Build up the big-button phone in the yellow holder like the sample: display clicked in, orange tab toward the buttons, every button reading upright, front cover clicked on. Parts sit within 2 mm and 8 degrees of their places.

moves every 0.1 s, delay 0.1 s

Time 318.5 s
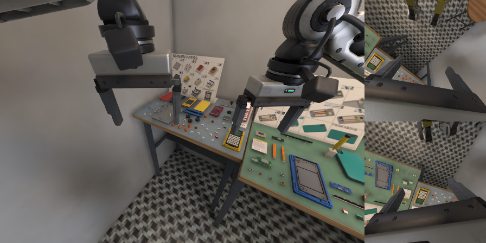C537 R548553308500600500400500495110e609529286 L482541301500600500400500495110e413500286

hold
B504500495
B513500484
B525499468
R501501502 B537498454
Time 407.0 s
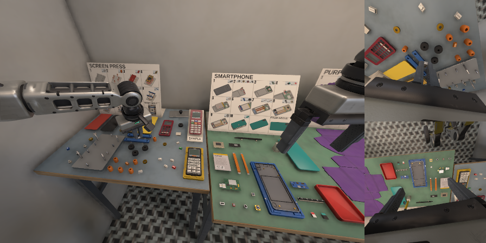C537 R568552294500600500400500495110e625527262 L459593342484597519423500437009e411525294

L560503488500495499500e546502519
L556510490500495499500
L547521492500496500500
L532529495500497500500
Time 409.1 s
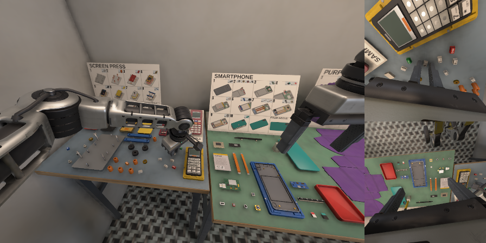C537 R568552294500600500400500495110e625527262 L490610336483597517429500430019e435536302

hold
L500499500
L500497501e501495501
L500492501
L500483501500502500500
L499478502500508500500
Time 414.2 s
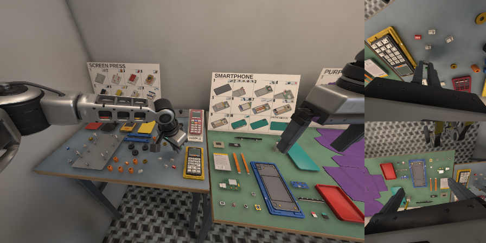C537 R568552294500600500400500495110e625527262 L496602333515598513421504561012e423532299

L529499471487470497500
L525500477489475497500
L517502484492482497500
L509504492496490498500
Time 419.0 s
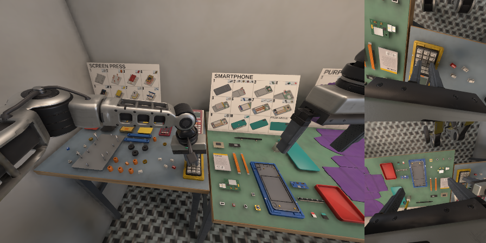C537 R567552294500600500400500495110e625527262 L508603319516599500402516512019e431534301

L463496506511511505500
L455499506512513505500
L457499505512513505500e466488488
L465502503511511504500e471489488
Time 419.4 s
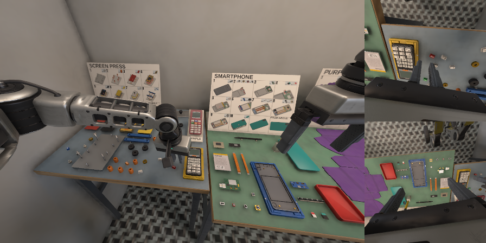C537 R568552294500600500400500495110e625527262 L491602321510598515405505531019e418529297

L475506502508508502500
L484509501505505501500
L493508501502502501500
L498506500
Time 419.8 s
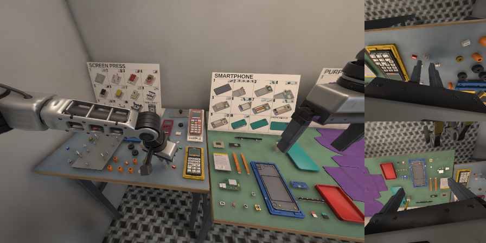C537 R568552294500600500400500495110e625526262 L483605322510597522408500540019e411529294

hold
hold
hold
hold
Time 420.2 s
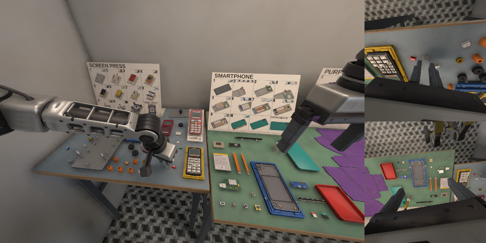C537 R568552294500600500400500495110e625526262 L483605322510597522408500539019e411529294

hold
hold
hold
hold
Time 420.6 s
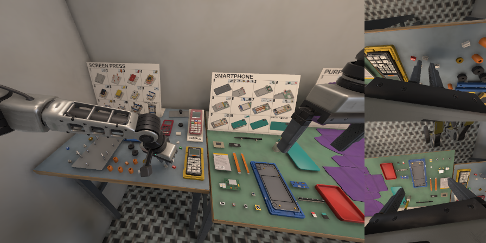C537 R568552294500600500400500495110e625526262 L483605322510597522408500539019e411529294

L500507499
L501512499
L501511499
L500506500
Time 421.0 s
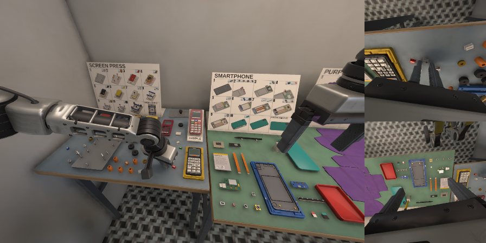C537 R568552294500600500400500495110e625526262 L484609321510597522408500539019e412531295

L500503500
hold
hold
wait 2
L500500499500500500492
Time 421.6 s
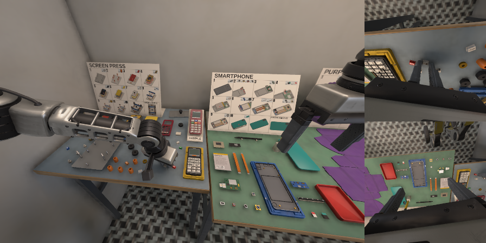C537 R568552294500600500400500495110e625526262 L484610321510597522408500539019e412532295

hold
L499500500500500500495
hold
hold
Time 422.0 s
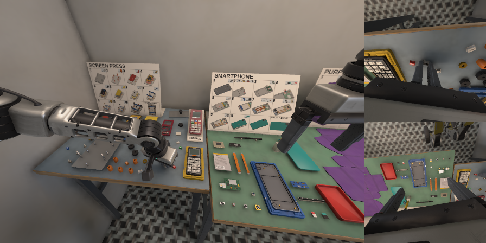C537 R568552294500600500400500495110e625526262 L483610321510597522408500539012e412532295

hold
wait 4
L501495499
L502486499
L510480499497497499500
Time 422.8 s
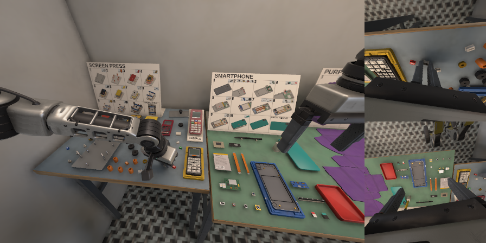C537 R568552294500600500400500495110e625526262 L484607321510597522408500539012e412531294

L524480499491491498500
L535486497487487497500
L539493495486486495500e532504512
L535498495488487495500e527506509
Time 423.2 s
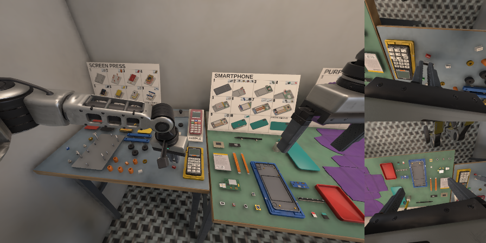C537 R567552294500600500400500495110e625527262 L495601320511599510404508525012e419530298

L529500497490489495500e521506506
L521502499493493496500e515508504
L511503500497497498500
L504504499499499499500
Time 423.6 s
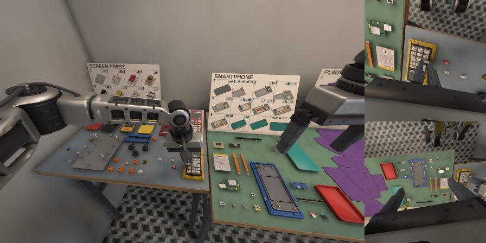C537 R568553294500600500400500495110e625527261 L506602319517599498402517510012e429534301

L501503500
hold
hold
L500500500
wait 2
L501503500
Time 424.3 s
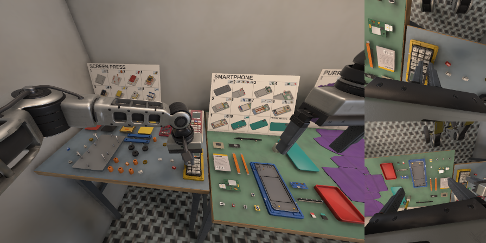C537 R568553294500600500400500495110e625527261 L507603319517598498402517510012e429534301

L501505500
L501505500
L500505500
L500504500
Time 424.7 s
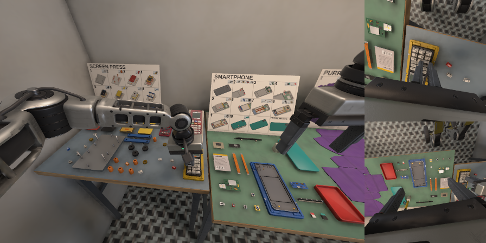C537 R568553294500600500400500495110e625527261 L507605319517598498402517510012e430536301

L500502500
L499501500
hold
L499500502
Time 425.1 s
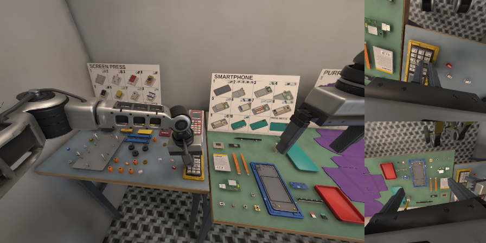C537 R568553294500600500400500495110e625527261 L507606319517598498402517510012e430536301

L499500502
hold
hold
L499501501
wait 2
L499501501501499500514
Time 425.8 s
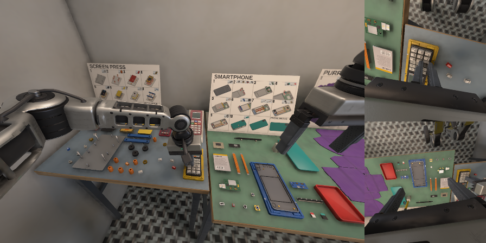C537 R567553294500600500400500495110e625527262 L507606320517598498402518510012e429536301

L499501501501499500507
L499501501500500501500
hold
hold
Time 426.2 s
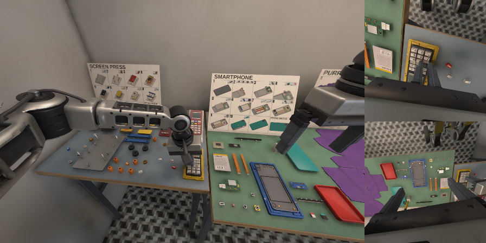C537 R567553294500600500400500495110e625527262 L507606320517599498402517509012e430536301

hold
hold
hold
hold
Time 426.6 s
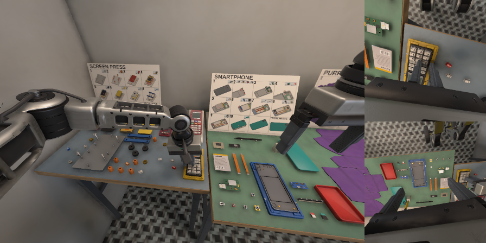C537 R568553294500600500400500495110e625527262 L507606320517599498402517509019e430536301

L500500500
L500498500
L500496500
L496493503502502501500
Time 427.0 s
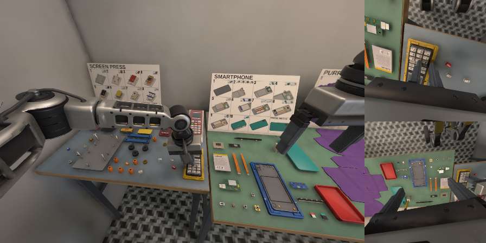C537 R568553294500600500400500495110e625527261 L506605320517599498402517509019e430536301

L487492507506505503500
L477493512510508504500
L468497516514511506500
L467502517515511506500e482488494
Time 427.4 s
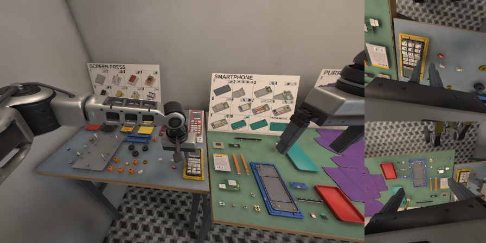C537 R567553294500600500400500495110e625527261 L499603324512599508402510520019e426533300

L474505514513509505500
L484507509508506503500
L493509504
L498508501
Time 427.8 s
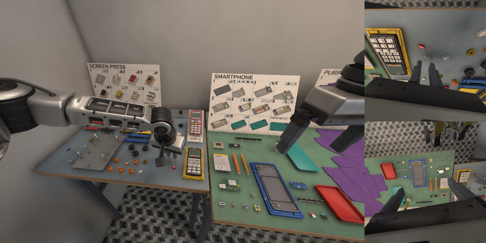C537 R568553294500600500400500495110e625527262 L489605329508597523405500532019e419530298

hold
L501500500501500500500
hold
L500500500500500500500
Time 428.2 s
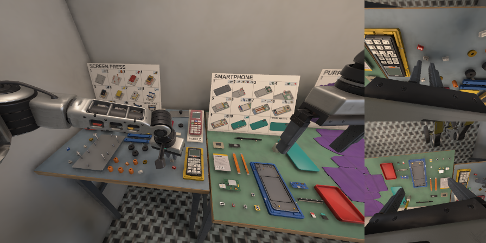C537 R568553294500600500400500495110e625527262 L489606329508597523405500532019e419531298

hold
hold
L500506500
L500511499
L500510499
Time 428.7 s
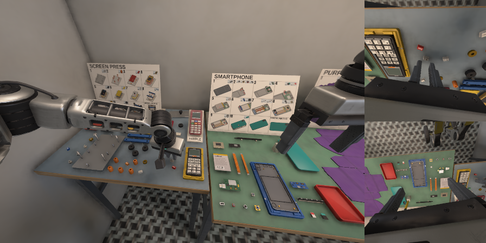C537 R568553294500600500400500495110e625527262 L489608329508597523405500532019e419532298

L500506500
L499503500
hold
L500501499
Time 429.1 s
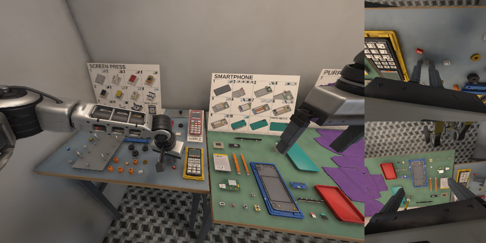C537 R568553294500600500400500495110e625527262 L489610328508597523405500532019e419533298

hold
hold
hold
L500500500500500500492
hold
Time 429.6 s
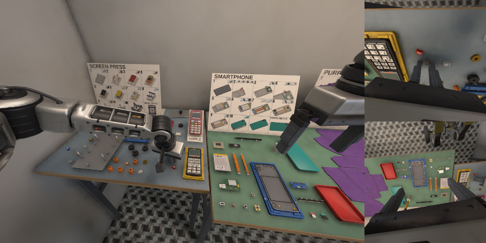C537 R568553294500600500400500495110e625527262 L489611328508597523405500532019e419533298

L500500500500500500493
hold
hold
L500500500500500500495
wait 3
L500499500
L501494500
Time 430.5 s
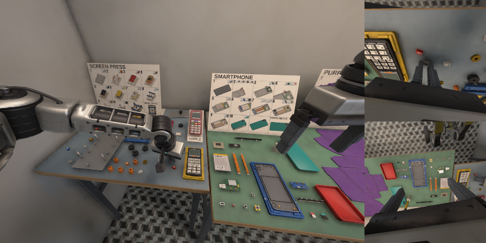C537 R568553294500600500400500495110e625527262 L489610328508597523405500532013e419533298

L503485500
L513480496497498499500
L530482490491494497500
L541488488487491496500e532501509
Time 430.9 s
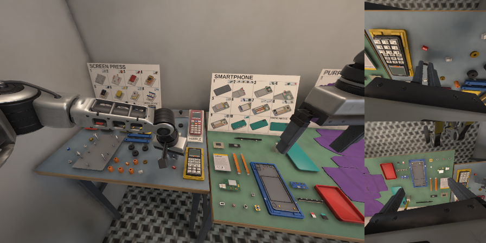C537 R568553294500600500400500495110e625527262 L496603326509598517404504528013e423531299

L543495488486490495500e533506508
L539499489488491495500e527508505
L531500491490492495500e520507503
L521501494494494496500e513507502
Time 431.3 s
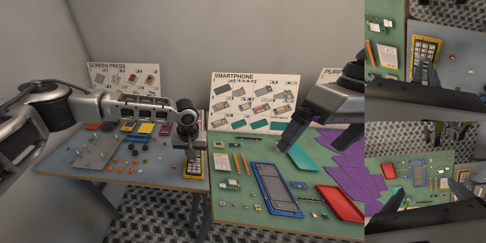C537 R567551294500600500400500495110e625526262 L511601322514599502402514514013e434531302

L511503497497497498500
L504504500499499499500
L502502501
hold
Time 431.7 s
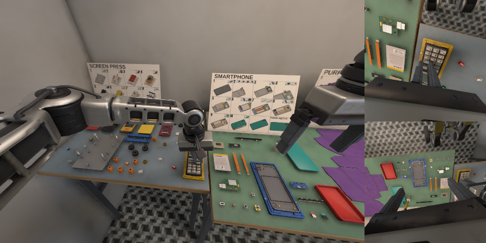C537 R568552294500600500400500495110e625527262 L516603321517599499402517509013e438535302

hold
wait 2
L500503499
L500505499
L500505499
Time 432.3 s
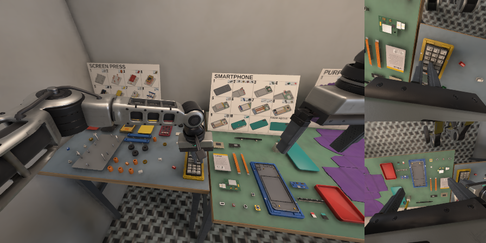C537 R568552294500600500400500495110e625527262 L516604321517599499402517509013e438536302

L500504500
L500503500
L499502501
L499501502
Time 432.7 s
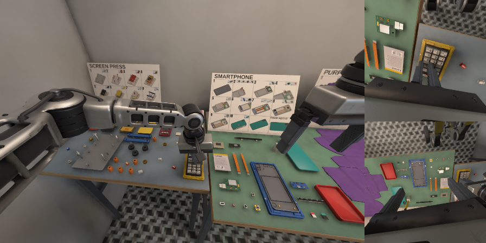C537 R568552294500600500400500495110e625527262 L515605321517599499402517509013e438536302

L499501502
L499500501
L499500501
hold
L500499501
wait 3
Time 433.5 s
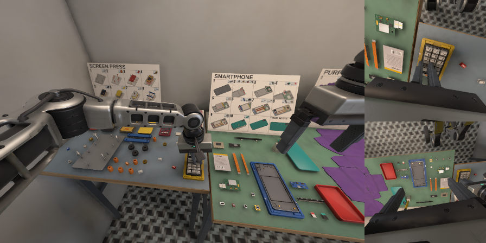C537 R568552294500600500400500495110e625527262 L515605321517599498402517509013e438537302

L500500501500500500515
L500500501500500500507
hold
hold
hold
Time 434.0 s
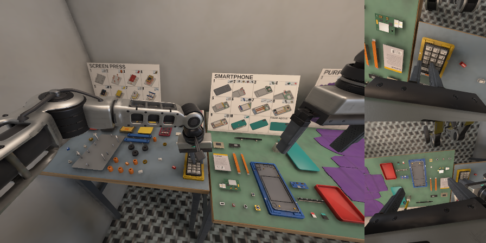C537 R568552294500600500400500495110e625527262 L515605322517599498402517509020e438537302

hold
L500499499
L500497499
L499489501
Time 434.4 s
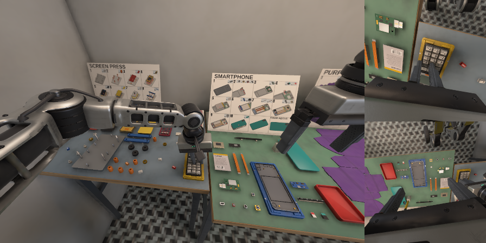C537 R568552294500600500400500495110e625527262 L515605322517599498402517509020e438537302

L497478503
L486474507501501500500
L468476513503503501500
L453483517504504502500e463485492
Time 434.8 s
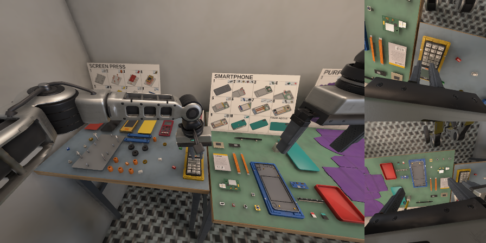C537 R567552294500600500400500495110e625527262 L513597323517599499402517510020e435533302

L445492519504505502500e459491489
L443499520504505501500e457499486
L443502520504505501500e459502484
L444502520504505502500e464500483
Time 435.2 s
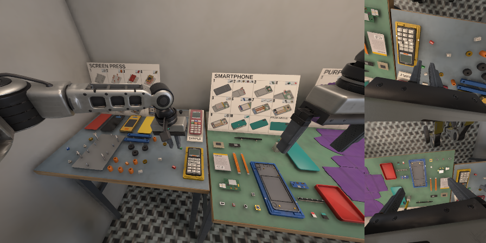C537 R568552294500600500400500495110e625527262 L487593332515599505403514519020e413529295

L445501520505505502500e466499481
L445499520505505501500
L445500519504505501500
L446500519504504501500
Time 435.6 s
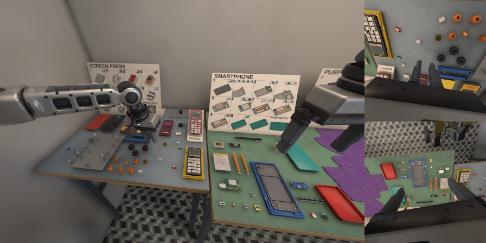C537 R568552294500600500400500495110e625527262 L462593340514598511404511527020e399530286

L447499520505504501500
L447498521505505501500e481501482
L447500520505505501500e485500485
L447502520505504501500
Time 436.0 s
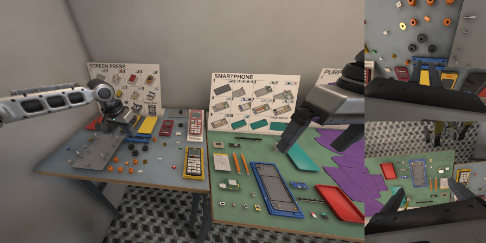C537 R568552294500600500400500495110e625527262 L442592348514598516406508534020e392531280

L446503520505504501500
L445502520505504501500
L443500521505505500500
L442499521505505500500
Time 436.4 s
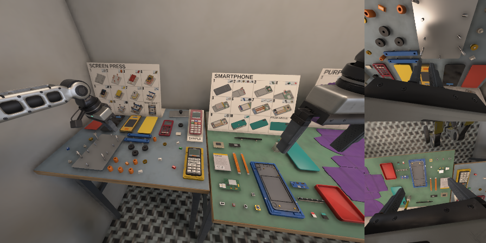C537 R568552294500600500400500495110e625527262 L418593356514597522408504540020e388533275

L443499521505504501500e504503505
L448499519505504501500e508501510
L454500517504504500500
L468508512503503500500
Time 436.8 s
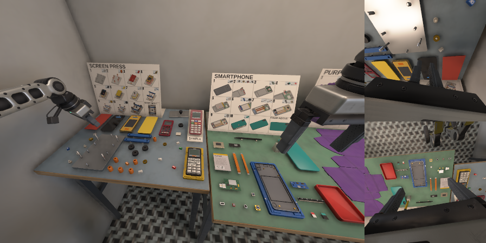C537 R568552294500600500400500495110e625527262 L393593364516595528411501546020e389535277

L487519507
L499522503
L501517501
L499509500
